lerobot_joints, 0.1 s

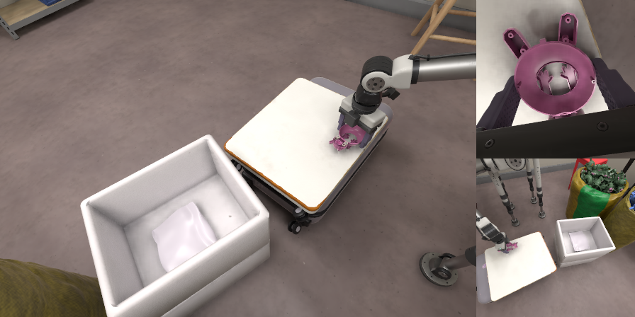R joints 101 80 -114 118 69 -74 125, 533 -258 267, -1 0 -100, -97 24 0, 78. Torso joints 198. Camera 405 296 897, 45 -35 -82, -73 -68 -11
{"j1.pos": 101.1, "j2.pos": 80.4, "j3.pos": -114.3, "j4.pos": 117.6, "j5.pos": 69.5, "j6.pos": -74.0, "j7.pos": 125.5, "grip.pos": 71, "t1.pos": 197.5}

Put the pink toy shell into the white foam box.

{"j1.pos": 101.4, "j2.pos": 81.3, "j3.pos": -113.0, "j4.pos": 118.6, "j5.pos": 70.6, "j6.pos": -74.9, "j7.pos": 125.6, "grip.pos": 66, "t1.pos": 197.6}
